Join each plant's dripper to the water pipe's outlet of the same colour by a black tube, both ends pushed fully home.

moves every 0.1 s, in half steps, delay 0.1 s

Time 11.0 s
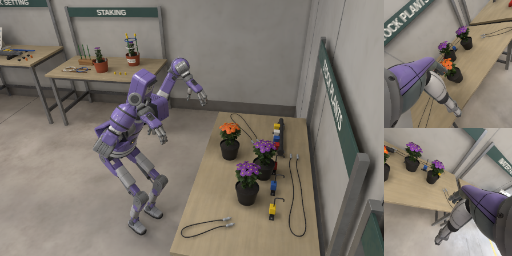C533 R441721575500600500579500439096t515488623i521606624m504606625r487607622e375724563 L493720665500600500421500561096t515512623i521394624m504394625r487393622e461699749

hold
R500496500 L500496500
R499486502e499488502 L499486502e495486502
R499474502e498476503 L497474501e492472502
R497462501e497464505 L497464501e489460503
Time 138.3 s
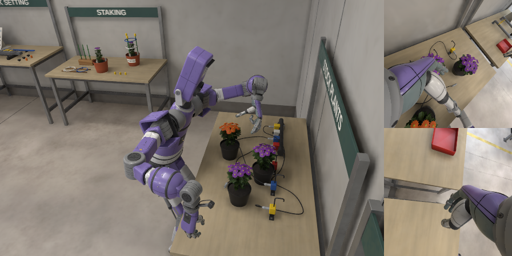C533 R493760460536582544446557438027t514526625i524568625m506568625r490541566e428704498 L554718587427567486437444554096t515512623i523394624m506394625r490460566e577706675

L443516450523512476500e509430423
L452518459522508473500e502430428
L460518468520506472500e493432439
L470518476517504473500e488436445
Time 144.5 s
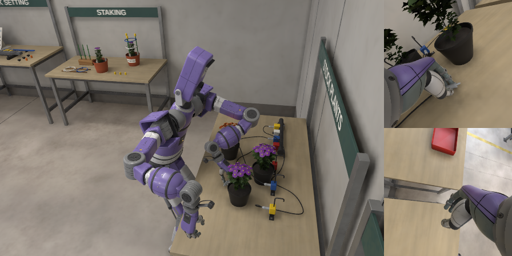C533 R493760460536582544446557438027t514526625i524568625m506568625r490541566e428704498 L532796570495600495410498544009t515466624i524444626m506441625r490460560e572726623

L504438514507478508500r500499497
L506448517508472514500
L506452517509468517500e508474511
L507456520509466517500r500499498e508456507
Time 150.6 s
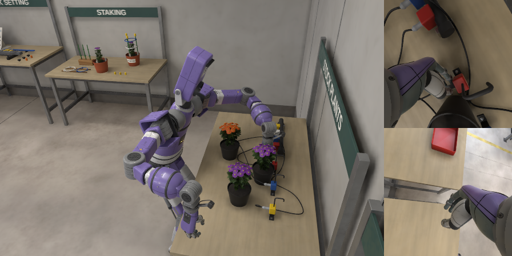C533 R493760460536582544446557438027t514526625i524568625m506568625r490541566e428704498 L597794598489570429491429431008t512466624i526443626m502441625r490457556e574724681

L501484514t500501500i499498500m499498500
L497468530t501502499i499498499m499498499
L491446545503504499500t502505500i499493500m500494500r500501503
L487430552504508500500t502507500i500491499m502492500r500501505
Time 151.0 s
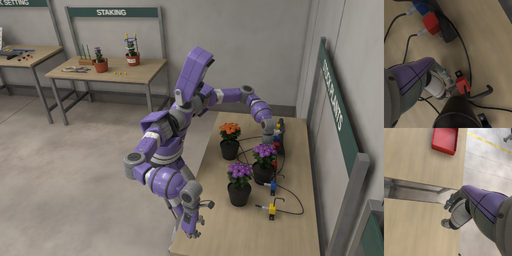C533 R493760460536582544446557438027t514526625i524568625m506568625r490541566e428704498 L597789602490570429491429431013t512467624i524441626m500438624r490457556e573722685

L487416552507510499500t502505501i500494500m504494501r500501505
L487410548510512499500t502503500m505498500r500501506
L489406544510514499500m504501500r500501505
L489412540507514499500t501500500r500501504
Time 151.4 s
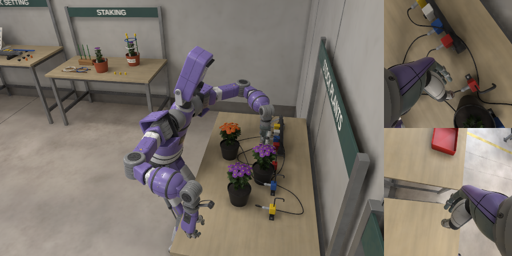C533 R493760460536582544446557438027t514526625i524568625m506568625r490541566e428704498 L594771613485574434484433428026t514473624i523433626m504432625r490459563e569715694

L491432532507512499500
L495454525504508500500m501501500
L498476512r500500501
hold
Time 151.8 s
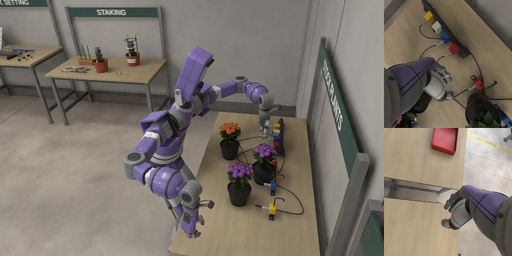C533 R493760460536582544446557438027t514526625i524568625m506568625r490541566e428704498 L593758619481576438479435427025t515473624i523433626m506433625r490459566e566711699

hold
hold
hold
hold
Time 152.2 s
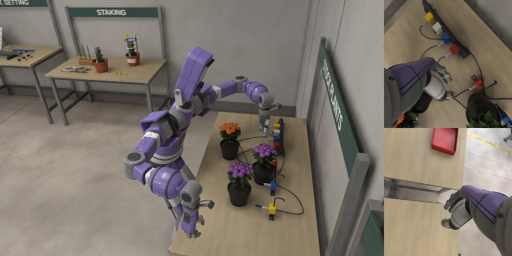C533 R493760460536582544446557438027t514526625i524568625m506568625r490541566e428704498 L593757619481576438479435427025t515473624i523433626m506433625r490459566e566711699

hold
hold
hold
hold
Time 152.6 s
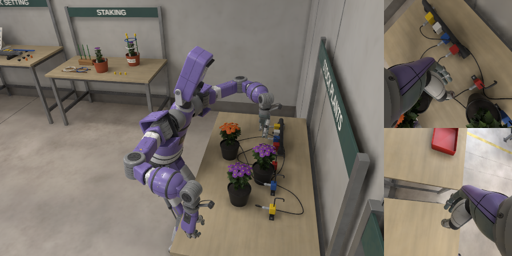C533 R493760460536582544446557438027t514526625i524568625m506568625r490541566e428704498 L593758619481576438479435427025t515473624i523433626m506433625r490459566e566711699

done
